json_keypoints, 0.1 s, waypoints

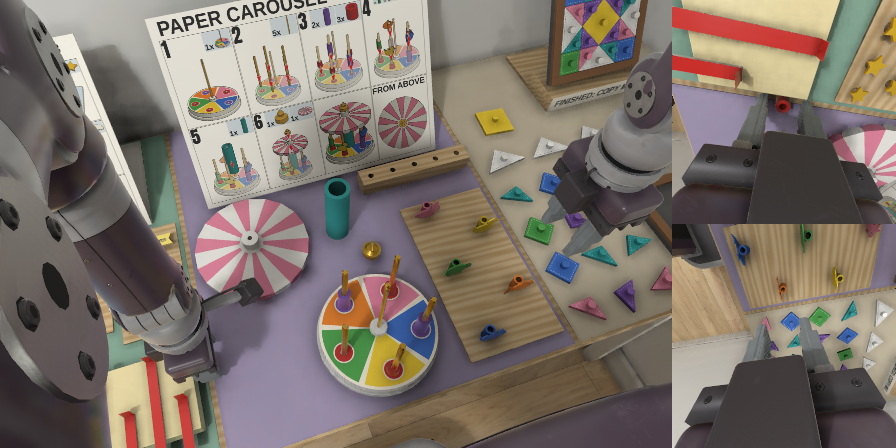R 339 -250 971, 0 0 -100, 100 0 0, 38. L 373 226 823, 0 0 -100, 100 0 0, 39. Base. Camera 149 109 1469, 49 -16 -86, -31 -95 0
{"right": {"points": [339.3, -250.6, 1091.3, 310.1, -250.6, 971.4, 368.0, -250.3, 971.3]}, "left": {"points": [373.7, 226.1, 943.5, 403.1, 225.9, 823.4, 343.7, 226.1, 823.6]}, "base": [0.0, 0.0, 0.000]}

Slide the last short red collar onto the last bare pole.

{"right": {"points": [339.2, -250.8, 1091.3, 310.2, -250.3, 971.3, 368.1, -250.6, 971.3]}, "left": {"points": [374.0, 226.1, 940.3, 403.5, 225.8, 820.3, 344.2, 226.1, 820.4]}, "base": [-0.3, 0.0, 0.000]}
